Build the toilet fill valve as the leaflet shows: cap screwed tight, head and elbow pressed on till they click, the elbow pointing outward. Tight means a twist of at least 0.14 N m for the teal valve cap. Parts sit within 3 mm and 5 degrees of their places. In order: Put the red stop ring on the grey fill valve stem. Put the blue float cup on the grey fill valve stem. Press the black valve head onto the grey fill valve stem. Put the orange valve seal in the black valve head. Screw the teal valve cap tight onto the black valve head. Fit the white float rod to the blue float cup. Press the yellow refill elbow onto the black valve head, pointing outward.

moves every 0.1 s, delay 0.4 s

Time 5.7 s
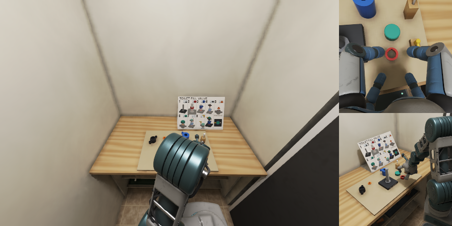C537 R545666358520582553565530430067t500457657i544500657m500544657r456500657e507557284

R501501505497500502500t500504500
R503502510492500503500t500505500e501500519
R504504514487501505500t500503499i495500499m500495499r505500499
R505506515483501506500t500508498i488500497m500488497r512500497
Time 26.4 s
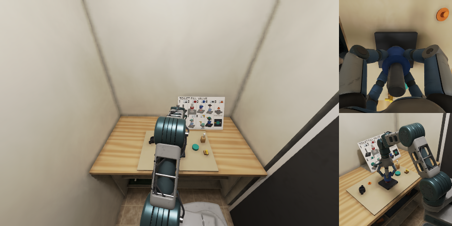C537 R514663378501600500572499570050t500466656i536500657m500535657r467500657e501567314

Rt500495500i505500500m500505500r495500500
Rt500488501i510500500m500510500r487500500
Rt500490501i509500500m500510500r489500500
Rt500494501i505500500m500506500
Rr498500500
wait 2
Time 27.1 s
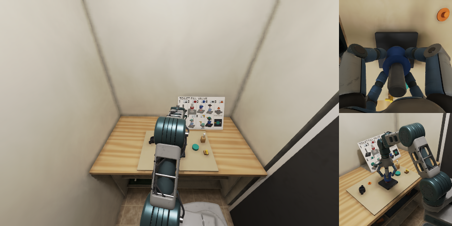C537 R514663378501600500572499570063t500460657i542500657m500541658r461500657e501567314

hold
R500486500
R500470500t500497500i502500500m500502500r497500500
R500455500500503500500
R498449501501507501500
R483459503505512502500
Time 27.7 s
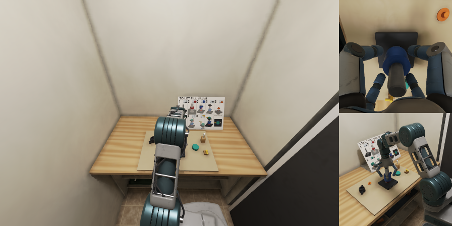C537 R514663378501600500572499570075t500453658i547500657m500547658r453500657e501567314

R467477504510515504500i501500500
R457497505515515505500
R456510506518515507500e488498470
R457518506519514509500
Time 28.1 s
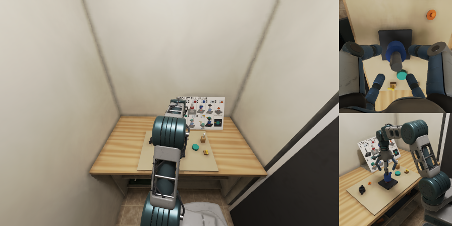C537 R514646379501600501575498566079t500451658i549500657m500549658r451500657e501562309

R458522506519514510500
R461526507519514510500
R464530508519513511500
R468534509519511511500
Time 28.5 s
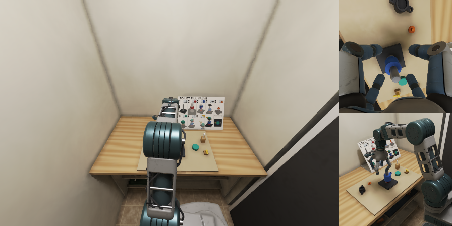C537 R497642381497598521588493547079t500451658i549500657m500549658r451500657e496559298

R471535509517509510500e491516507
R477532508511506507500e491518510
R484525506506503504500
R492514504
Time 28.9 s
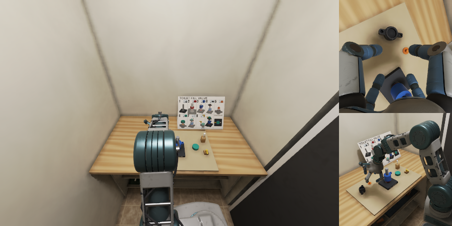C537 R480652386490587548596497526079t500451658i549500657m500549658r451500657e492560292

hold
hold
hold
hold
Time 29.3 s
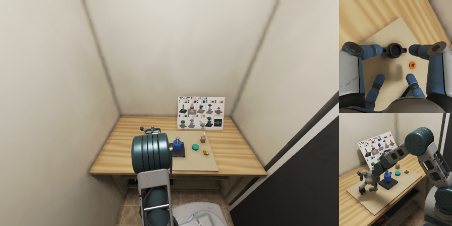C537 R470665390486577563599504517079t500451658i549500657m500549658r451500657e488567296

R500501500
R500501504498500499500t500503500i497500500m500496500r503500500
R498501510493500499500t500511498i484500497m500483496r516500497
R497502516487500498500t500503499i496500499m500495499r504500499
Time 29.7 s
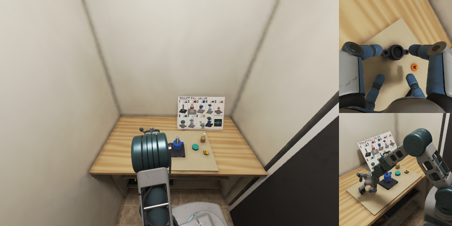C537 R469666390486576563598504517079t500451658i549500657m500549658r451500657e488568296

R497503519482501496500t500512497i482500496m500482495r518500496
R496504520479501496500t500498501i504500502m500505502r496500502
R496505519477501496500
R497509516477501495500i509500502
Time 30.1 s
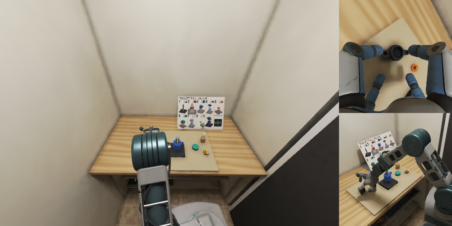C537 R469667391487578562599503517076t500452658i548500657m500547658r452500657e487568299

R498513513477501495500m500505501
R498516509479501496500t500499500r498500500
R499519506483500497500
R500519503489500498500
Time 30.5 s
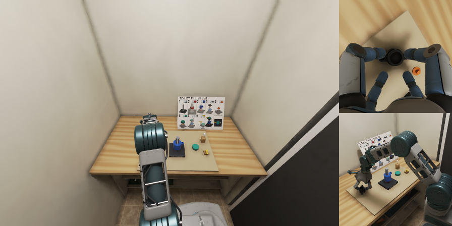C537 R468669398492592538599503515058t500460656i538500656m500537656r462500656e484573315

R500516500
R500510499
R500504499
hold
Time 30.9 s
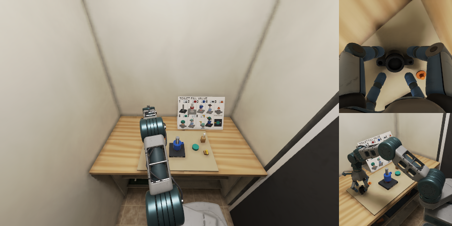C537 R467676402500600504599500513069t500456657i545500657m500544658r456500658e483584334

hold
hold
Rt500505500i495500500m500494500r505500500
hold
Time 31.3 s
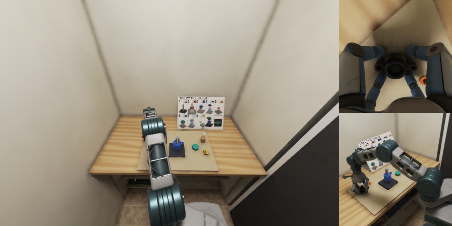C537 R467680402500600500599499513069t500456657i545500657m500544658r455500658e483588338

Rt500505500r505500500
Rt500505500i495500500m500494500r505500500
Rt500505500i496500500m500494500r505500500
Rt500505500i496500500m500494500r505500500
Rt500505500i496500500m500494500r505500500
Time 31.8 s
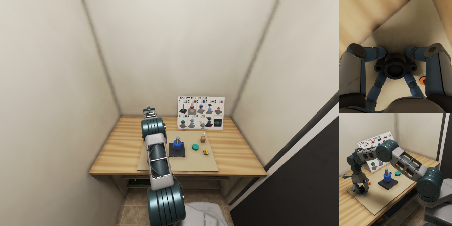C537 R467681402500600501599500513062t500459657i542500657m500541658r458500658e483587337

Rt500505500i496500500m500494500r505500500
Rt500505500i496500500m500494500r505500500
Rt500499500i496500500m500499499r505500500
R500497500t500499500i496500500m500500499r500500499
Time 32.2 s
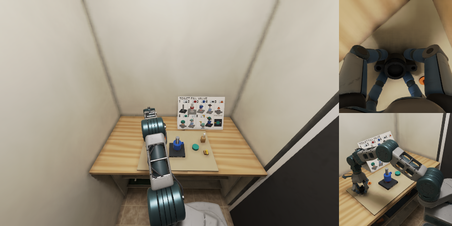C537 R467680402500600501599500513050t500465657i537500657m500534658r464500658e483587337

R500491501i496500500r500500499
R501481500t500505498i494500498m500492497r508500497
R504472498499501500500t500515494i481500492m500477491r523500491
R511466494499506500500t500523489i468500483m500465482r535500482e506485488
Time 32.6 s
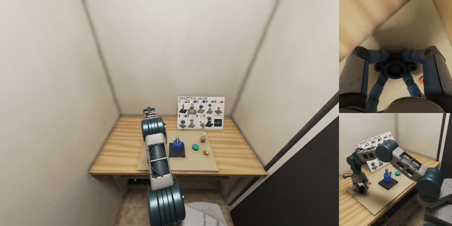C537 R467680402500600501599500513045t500467658i532500657m500531658r468500658e483587337

R522463490499513500500t500525488i465500480m500463479r538500479e510482483
R531463485499520500500t500524489
R535464483499525499500
R536464482499527499500
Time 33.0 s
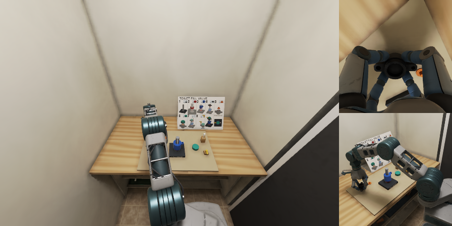C537 R468671402500600500599500511041t500469657i530500657m500530657r469500657e484584336

R537464482499527499500
R539467481499527499500
R541472480499527499500
R543480479499525499500
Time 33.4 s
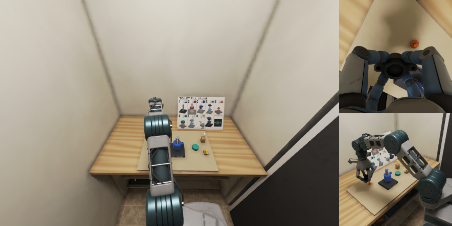C537 R481656396500600500598500480040t500470656i529500657m500529657r470500657e489575327

R545489478499522499500
R540497481499515499500
R531501486499508499500
R519501491
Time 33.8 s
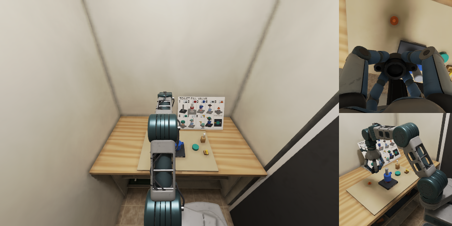C537 R498642387501600499582499443040t500470656i529500657m500529657r470500657e495566318

R508501496
hold
hold
hold
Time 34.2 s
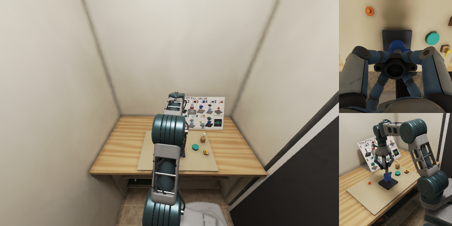C537 R513641380501600498570498429040t500470656i529500657m500529657r470500657e500562311

R500501500
R500503499501500500500
R500504499502500500500
R501504499t500522490m501463479
R501505500
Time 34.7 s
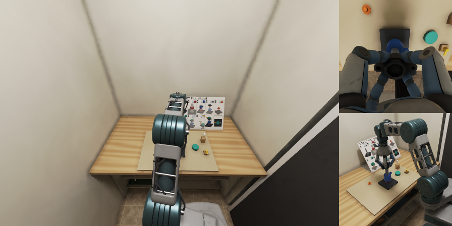C537 R514641379502600498570498429040t500470656i529500657m500529657r470500657e501562311

R500506500
R499506500
R499506500
R500506500
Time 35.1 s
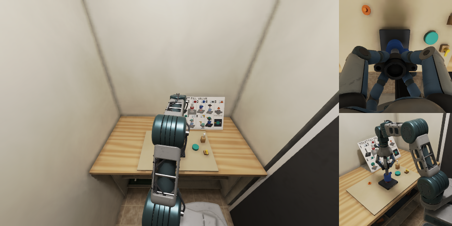C537 R514643379502600500570499429040t500470656i529500657m500529657r470500657e501562310

R500505500m501463479
R500506500m501463479
R500507500m501463478
R500508500m501463478
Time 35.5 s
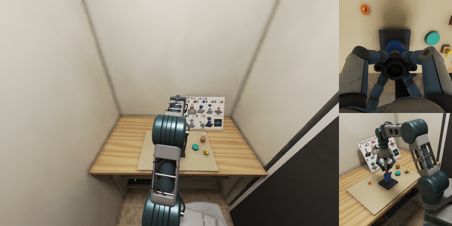C537 R514645379502600500570499429040t500470656i529500657m500529657r470500657e501562310

R500508500m501463478
R500509500m501463478
R500509500m501463478e500505502
R500508500m502463478r537500478e500506502
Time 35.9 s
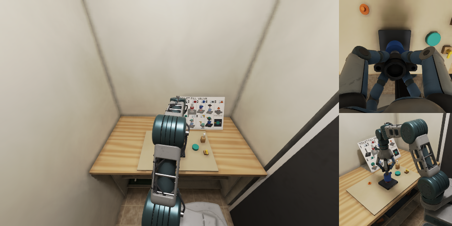C537 R514647379502600500570499429040t500470656i529500657m500529657r470500657e501563311

R500509500m502463478
R500510500m502463478
R500512500t500523489m500464479r537500480
R500500501
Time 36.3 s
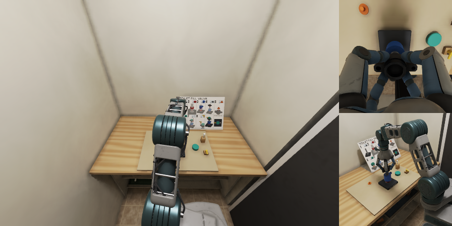C537 R514648379502600500570499429040t500470656i529500656m500529657r470500657e501563311

R500499501
hold
hold
hold
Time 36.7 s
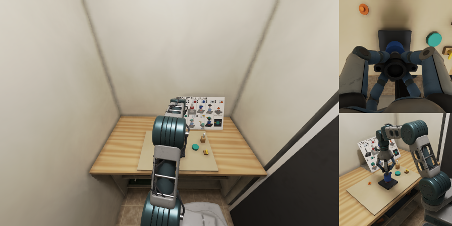C537 R514648380502600501570499429036t500472655i528500656m500527656r472500656e501564311

hold
Rt500515494i477500489m500475488r525500488
Rt500504499i494500498m500494498r506500498
Rt500499500i501500500m500501500r499500500
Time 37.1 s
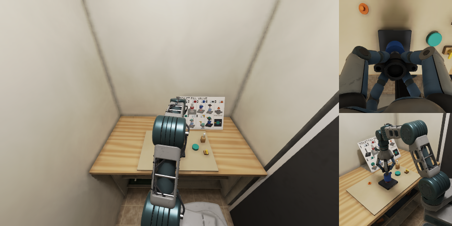C537 R514648379502600500570499429039t500470656i529500656m500529657r471500657e501564311

Rt500497500i503500500m500503500r497500500
Rt500494500i506500500m500507500r493500500
Rt500488500i511500500m500512499r488500499
Rt500491501m500511500r489500500
Rt500495501m500506500r494500500
Rr499500500
hold
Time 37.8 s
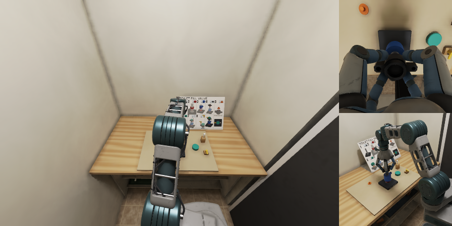C537 R514648379502600500570499429050t500465656i534500657m500534657r465500657e501564311

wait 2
R500486500
R500470500
R500455499502500499500
R497449501505500498500
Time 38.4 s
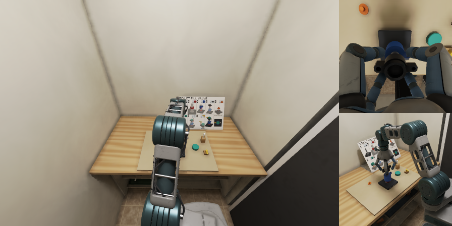C537 R514648379502600500570499429066t500458657i542500657m500543657r457500657e501564311

R482458507510500496500
R466475514514500495500
R456496519516500494500
R455514520516500493500
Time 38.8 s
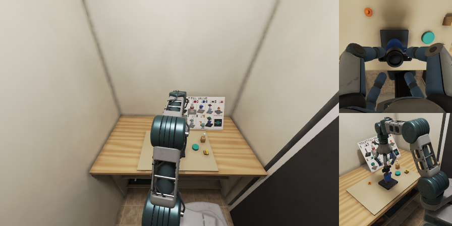C537 R514634379503600503570500429066t500458657i543500657m500543657r457500657e500561308

R462531518517500493500
R471542516517500493500
R479549512517500493500e483514495
R485553510517499493500
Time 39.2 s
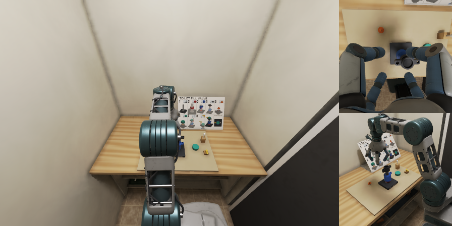C537 R500626386510597523570509429066t500458657i543500657m500543657r457500657e494559300

R489555508517499493500
R491554508514500494500
R493545507509500497500
R495533504505500499500
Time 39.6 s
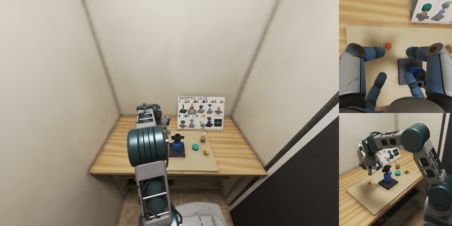C537 R489644393519587545572519433066t500458657i543500657m500542657r457500657e486563298

R499518501
hold
R500501500
hold
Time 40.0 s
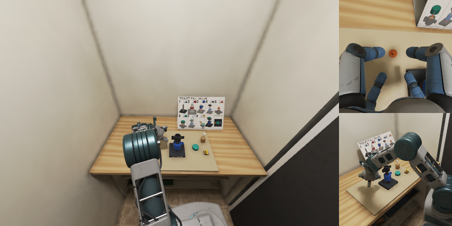C537 R485662397525578558573524436066t500458657i543500657m500542657r457500657e480571302

R501500501499499500500t500506500i495500500m500494500r505500500
R503501506496499501500t500512500i489500500m500488500r511500500
R506502513491500504500t500512500r511500500
R507503517485501506500t500510500i489500500m500489500r511500500
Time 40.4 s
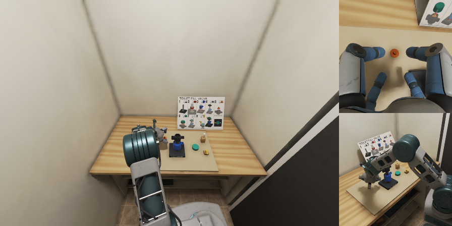C537 R485667397525576559573525437066t500458657i543500657m500542657r457500657e478573304

R507503519481500508500t500505500i496500500m500495500r504500500
R507504518479500509500t500503500i496500500m500495500r504500500
R507506518478500510500t500501500i501500500m500499500r501500500
R506511515478500510500t500505498i494500498m500493498r507500498
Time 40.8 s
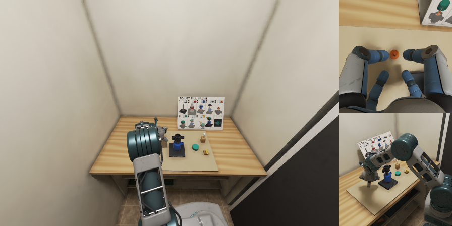C537 R486667401522583552572522435044t500469657i533500657m500532657r467500657e480573307

R505515511479500509500t500501500i497500500m500499500r502500500
R504518507482500508500t500504499i495500499m500494498r505500498
R503519505487500507500t500507497i490500496m500489495r511500496
R502518502493500504500t500498501i500500501m500502501r499500501
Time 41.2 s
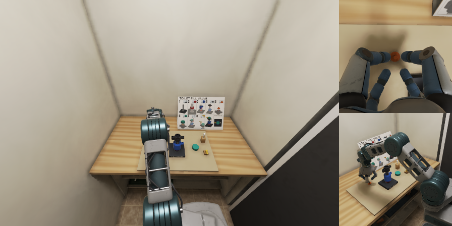C537 R489670407511596524570510429035t500473657i530500657m500527657r471500657e486577324

R500514500
R499507499i505500503
hold
hold
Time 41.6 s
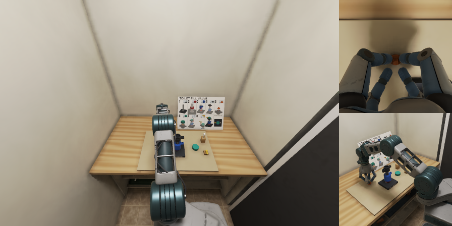C537 R490678410501600501570500428021t500479655i522500655m500519654r479500655e493585341

R500500500
Rt500506500i495500500m500495500r505500500
hold
Rt500506500m500495500
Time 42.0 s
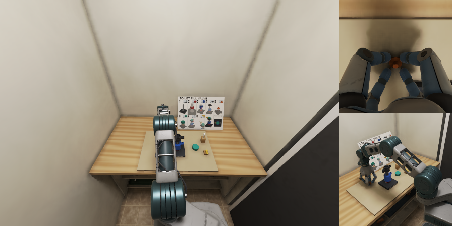C537 R490680409501600500570500428033t500474658i526500657m500526657r474500657e494587343

Rt500506500i495500500m500495500r505500500
Rt500506500i495500500m500495500r505500500
Rt500506500i495500500m500495500r505500500
Rt500506500i495500500m500495500r505500500
Rt500506500i495500500m500495500r505500500
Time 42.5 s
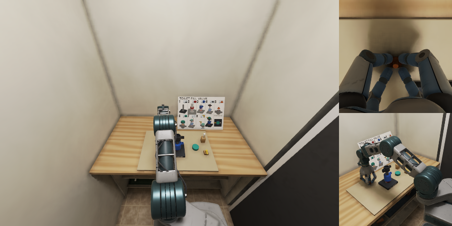C537 R490681409500600500570500428024t500479658i522500657m500522657r478500657e494587343

Rt500506500i495500500m500495500r505500500
Rt500501499i495500500m500499499r505500500
R500500500t500505497i497500498m500495497r503500498
R500494500t500509495i490500495m500488494r510500495
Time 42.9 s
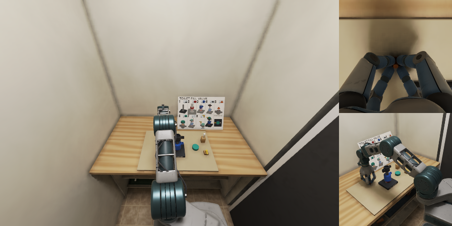C537 R490680409500600500570500428013t500485658i517500657m500517658r483500657e494587343

R500485500t500513493i484500490m500481490r516500490e499498496
R501473500500499500500t500514493i482500490m500479489r518500490
R502464498499495500500i483500490m500480489
R506457494499483500500r517500490
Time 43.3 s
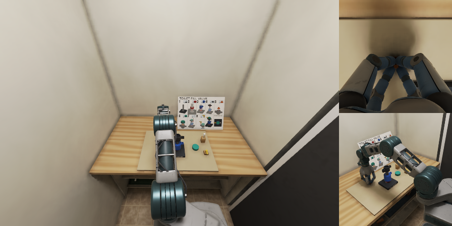C537 R490680410500600500570500428009t500488658i513500658m500516658r486500658e494587343

R509455489500470500500
R512456485500461500500
R514458483499457500500
R516461482499456500500
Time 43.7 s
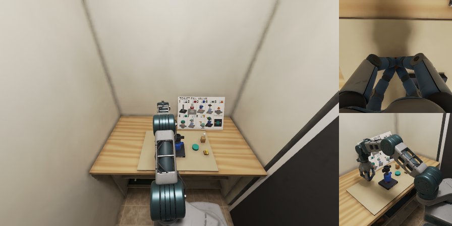C537 R490670409500600500572500431006t500490658i512500657m500515658r487500657e495583340

R517463480499455500500
R520468475499455500500e506484475
R524476471499456500500e506485472
R527486466499459500500
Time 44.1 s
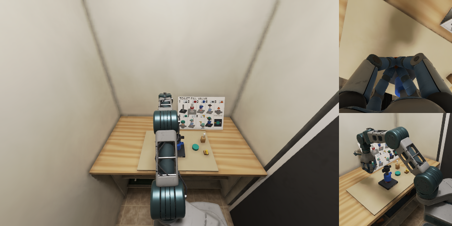C537 R495651404500600501597500477006t500490658i512500657m500515658r487500657e497573332

R528494466499464500500
R525500470499477500500
R518503477499490499500
R510503488499497499500
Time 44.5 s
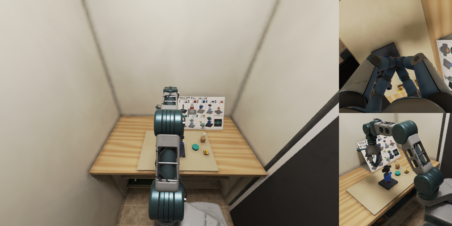C537 R503637393500600501591500542006t500490658i512500657m500515658r487500657e500564321

hold
R501501500
hold
hold
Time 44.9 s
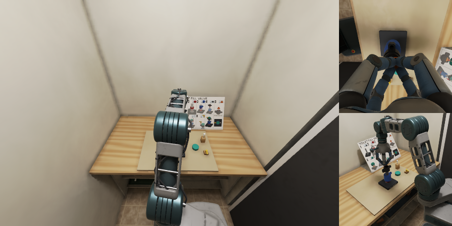C537 R513636380499600501570500571006t500490658i512500657m500515658r487500657e502559310

R499502499
R499504498
R499505498
R500505499
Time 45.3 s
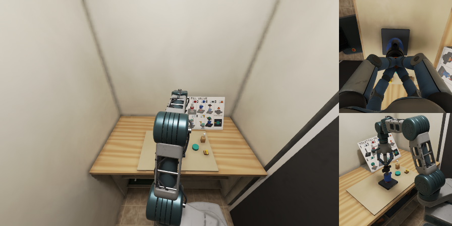C537 R514636379500600500570500572006t500490658i512500657m500515658r487500657e502559309

R500506500
R500506500
hold
R500501500
